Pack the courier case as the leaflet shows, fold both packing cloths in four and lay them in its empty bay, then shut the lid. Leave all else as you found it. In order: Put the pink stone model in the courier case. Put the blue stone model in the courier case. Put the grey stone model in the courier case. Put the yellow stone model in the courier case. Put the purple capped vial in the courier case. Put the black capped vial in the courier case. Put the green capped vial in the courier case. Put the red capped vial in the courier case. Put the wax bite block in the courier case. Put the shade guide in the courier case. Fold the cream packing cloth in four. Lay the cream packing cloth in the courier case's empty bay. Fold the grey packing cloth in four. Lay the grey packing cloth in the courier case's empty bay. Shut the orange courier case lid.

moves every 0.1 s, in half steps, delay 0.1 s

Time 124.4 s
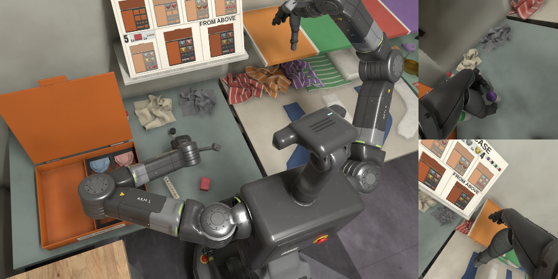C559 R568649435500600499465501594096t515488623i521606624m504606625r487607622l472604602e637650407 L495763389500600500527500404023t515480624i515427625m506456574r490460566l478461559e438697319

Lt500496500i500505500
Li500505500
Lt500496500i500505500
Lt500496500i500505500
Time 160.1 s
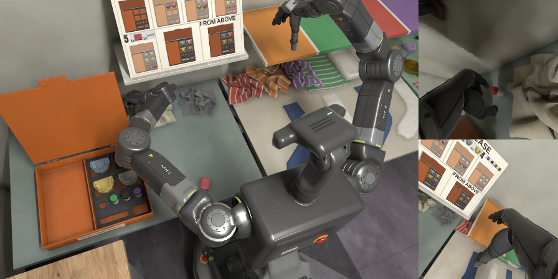C559 R568649435500600499465501594096t515488623i521606624m504606625r487607622l472604602e637650407 L435758436464591480579519442032t515486625i515421625m506457574r490459566l478461560e457694355

L465502510
L478498505
hold
L500496498
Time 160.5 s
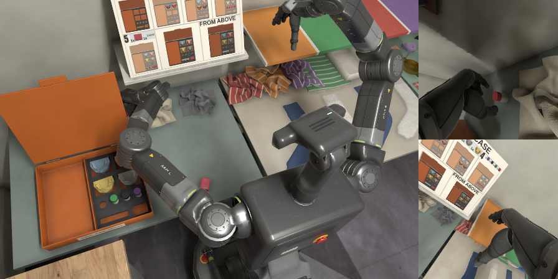C559 R568648435500600499465501594096t515488623i521606624m504606625r487607622l472604602e637650407 L429758437464591480579519442032t515486625i515421625m506457574r490459566l478461560e457695356

hold
hold
L498506500
L494512500
L492514499
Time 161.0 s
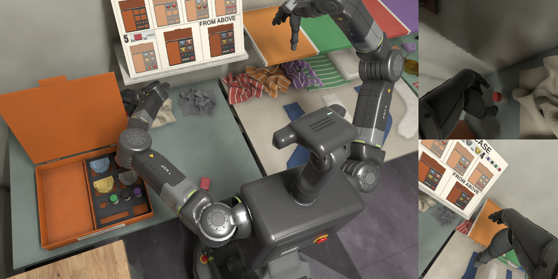C559 R568648435500600499465501594096t515488623i521606624m504606625r487607622l472604602e637650407 L429759438464591481579519442032t515486625i515421625m506457574r490459566l478461560e457695356

L494514500
L498516498
L500516498
L500510498
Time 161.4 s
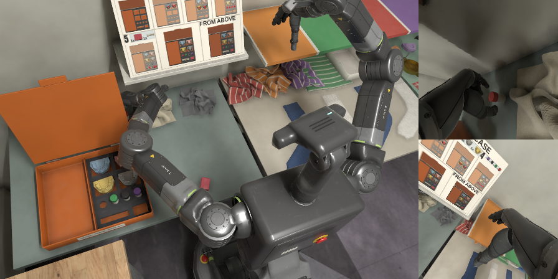C559 R568649435500600499465501594096t515488623i521606624m504606625r487607622l472604602e637650407 L428763438464591481579519442032t515486625i515421625m506457574r490459566l478461560e458697356

hold
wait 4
L500496496
hold
hold
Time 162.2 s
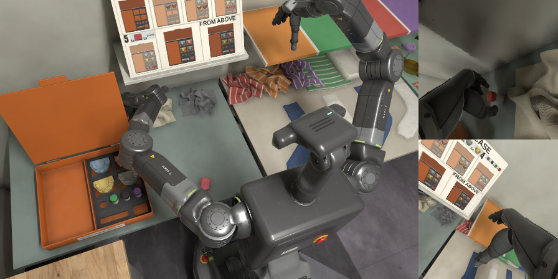C559 R568648435500600499465501594096t515488623i521606624m504606625r487607622l472604602e637650407 L428764438464591481579519442032t515486625i515421625m506457574r490459566l478461560e458698356

L502498498
hold
Lt500497500i500503500
Lt500495500i500505500
Lt500495500
Lt500495500i500505500
Lt500495500i500505500
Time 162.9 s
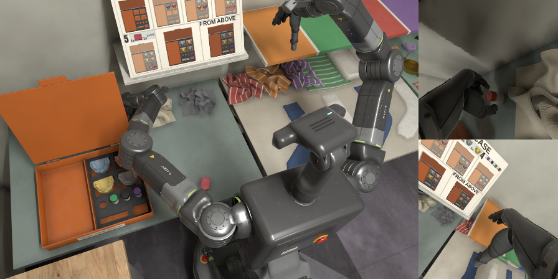C559 R568648435500600499465501594096t515488623i521606624m504606625r487607622l472604602e637650407 L428764437464591481579519442026t515482625i515425625m506457574r490459566l478461560e458698356

Li500505500
Lt500495500i500505500
Lt500495500i500505500
Lt500495500i500505500
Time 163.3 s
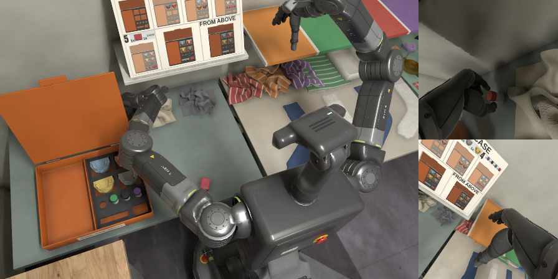C559 R568648435500600499465501594096t515488623i521606624m504606625r487607622l472604602e637650407 L428764437464591481579519442018t515477625i515430625m506457574r490459566l478461560e458698356

Lt500495500i500505500
Lt500495500i500505500
Lt500498499i500502499
Lt501493498i501508498m500500499r500500499l501500499
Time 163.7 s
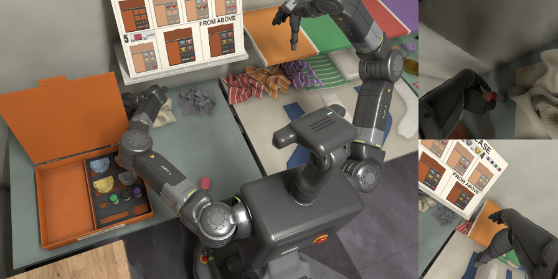C559 R568648435500600499465501594096t515488623i521606624m504606625r487607622l472604602e637650407 L428764437464591481579519442012t515472625i515434626m506457574r490459566l478461560e458698356

Lt501486496i502514496m500500497r500500497l501500497
Lt502482495i503517495
Lm500500497r500500497
Lt502482495i503517495m500500497r500500497l501500498
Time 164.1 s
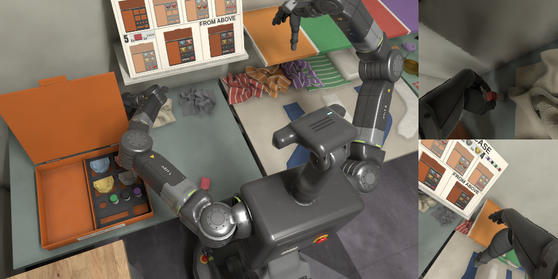C559 R568649435500600499465501594096t515488623i521606624m504606625r487607622l472604602e637650407 L428764437464591481579519442010t515472624i516436625m506457571r490459563l479461557e458698356

Lt501482495m500500497l501500498
Lm500500497r500500497l500500498
L502494498i502517494m500500497r500500497l500500498
L506484496
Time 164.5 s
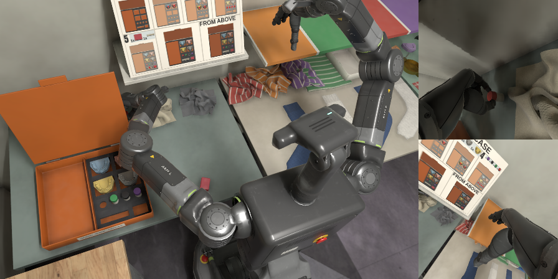C559 R568648435500600499465501594096t515488623i521606624m504606625r487607622l472604602e637650407 L428764437464591481579519442010t515471624i516436626m506457568r490460560l479461555e458698356

L512472497m500500497r500499497l500499498
L514468497
L518468495
L529474490t502482494m500499498r500499499l500499499
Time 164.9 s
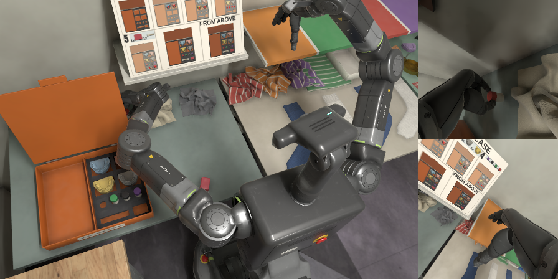C559 R568648435500600499465501594096t515488623i521606624m504606625r487607622l472604602e637650407 L430759437463591481579519442010t515471625i516436625m507457565r490459557l479460552e457696355

L539478483e496480496
L546480477
L550482473m500499499r499499499l500499499
L554484470
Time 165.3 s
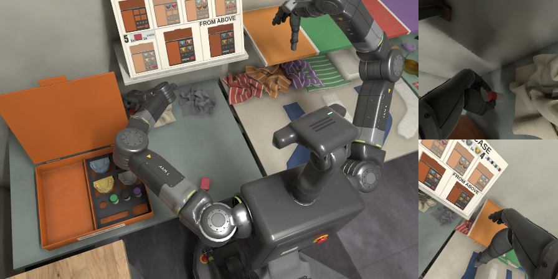C559 R568648435500600499465501594096t515488623i521606624m504606625r487607622l472604602e637650407 L438755433463591481579520442010t515471624i516436625m507456563r490458557l478459552e456692354

L554480468
L553480463
L553482459
L555482458e495484492
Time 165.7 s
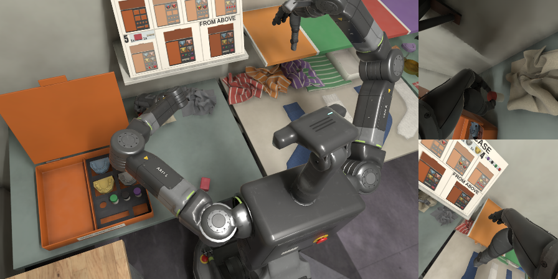C559 R568649435500600499465501594096t515488623i521606624m504606625r487607622l472604602e637650407 L449752426463591481579520442011t515471624i516436625m507455562r490457556l478458551e454690351

L553480453e496482494
L544480443498502500500e487484481
L532480434498506500500
L517482423498512500500
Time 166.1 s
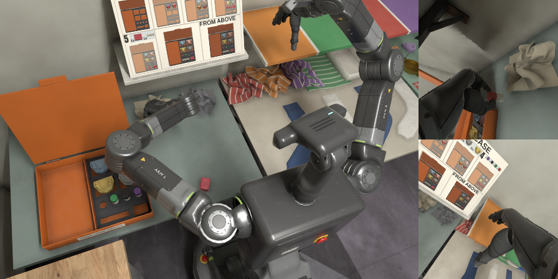C559 R568649435500600499465501594096t515488623i521606624m504606625r487607622l472604602e637650407 L460748416463591482578520440011t515471624i516436625m507455562r490457556l478458551e452687348

L506482416498514500500
L502484414500514500500
L502486416500514500500e467492430
L498486416498516500500e467492420
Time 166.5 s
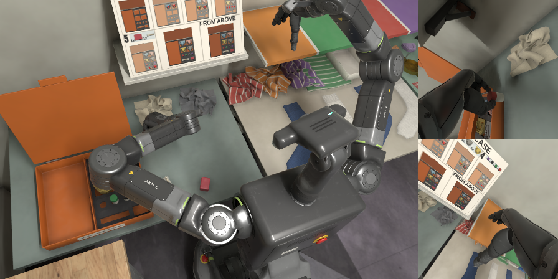C559 R568648435500600499465501594096t515488623i521606624m504606625r487607622l472604602e637650407 L461745398461591486571520433010t515471624i516436625m507455562r490457556l478458551e444685335

L494486415498516500500e470496410
L486484417498514500500
L478488416498514500500
L469494420498510500500
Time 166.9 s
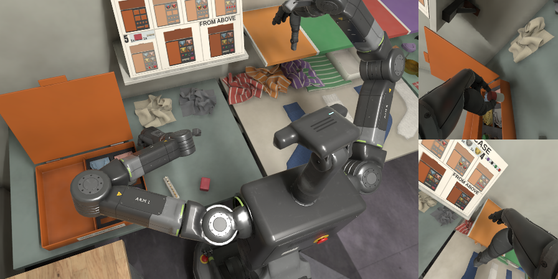C559 R568648435500600500465500594096t515488623i521606624m504606625r487607622l472604602e637650407 L459742381459591490563520425010t515471624i516436625m507455562r490457556l478458551e438684316

L459494425500506500500
L450496433500506500500
L446498440
L444498442500504500500e528542374
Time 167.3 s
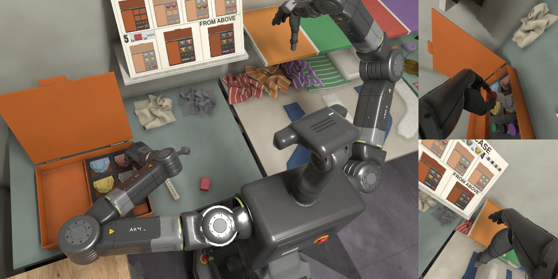C559 R568648435500600499465501594096t515488623i521606624m504606625r487607622l472604602e637650407 L449741366459591492559520421010t515471624i516436625m507455562r490457556l478458551e437690289

L442498444500504500500e540546374
L442498442500504500500e550546385
L442498444500504500500e555542395
L442498444500506500500e560536408
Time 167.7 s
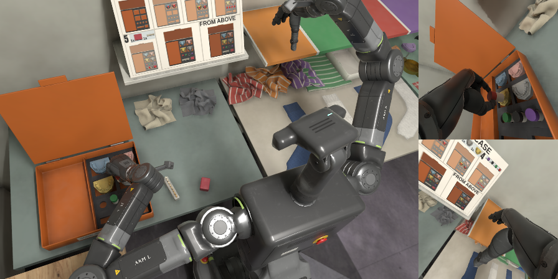C559 R568648435500600500465501594096t515488623i521606624m504606625r487607622l472604602e636650407 L437741353459591493556519420010t515471624i516436625m507455562r490457556l478458551e445699263

L443498446
L449510451500504502500
L457524459
L472534472500502500500
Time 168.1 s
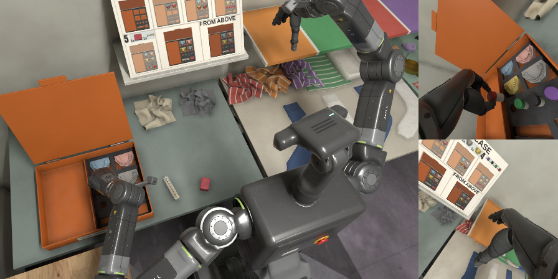C559 R568648435500600500465500594096t515488623i521606624m504606625r487607622l472604602e637650407 L425743342459591494554519418010t515471624i516436625m507455562r490457556l478458551e457705247

L485542485
L493544491e511510489
L498542494
L500526496
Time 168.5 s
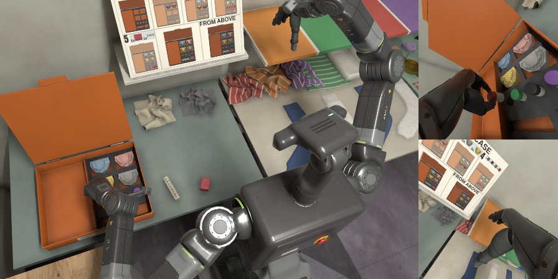C559 R568649435500600499465501594096t515488623i521606624m504606625r487607622l472604602e637650407 L421752339459591495553519417010t515471624i516436625m507455562r490457556l478458551e461706242

hold
Lt503482495
hold
hold
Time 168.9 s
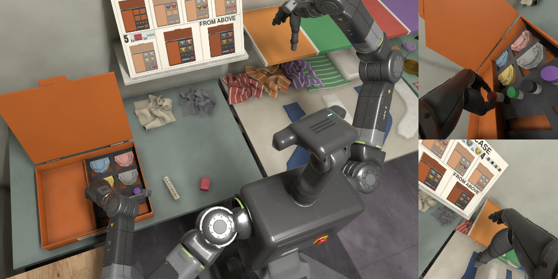C559 R568648435500600500465500594096t515488623i521606624m504606625r487607622l472604602e637650407 L421755338459591495553519418010t516471624i516436625m507455562r490457556l478458551e462707242

hold
L502498504
L502498506
hold
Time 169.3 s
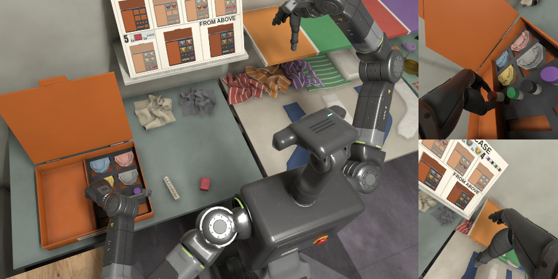C559 R568648435500600500465500594096t515488623i521606624m504606625r487607622l472604602e637650407 L421755338459591495553519418011t517471624i516436625m507455562r490457556l478458551e461707242

hold
hold
L502502500498500498500
L502508498494500496500
L502510498492500495500t500482495
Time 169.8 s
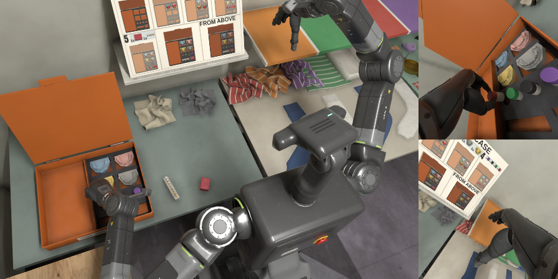C559 R568648435500600500465500594096t515488623i521606624m504606625r487607622l472604602e637650407 L421755338460591494553518417011t517471624i516436625m507455562r490457556l478458551e461707243

L500510498492500495500
L500508500492500495500
L500508500494500496500
L500504500496500496500
